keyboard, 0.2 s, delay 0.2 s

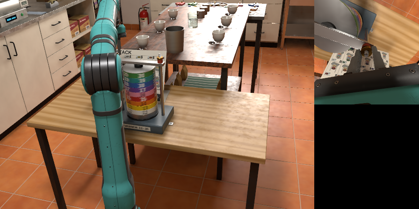R -224 517 1417, 0 100 0, -96 0 -28, 26. Base. Camera 876, -3 49 87, 100 6 0

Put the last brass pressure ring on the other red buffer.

> z16
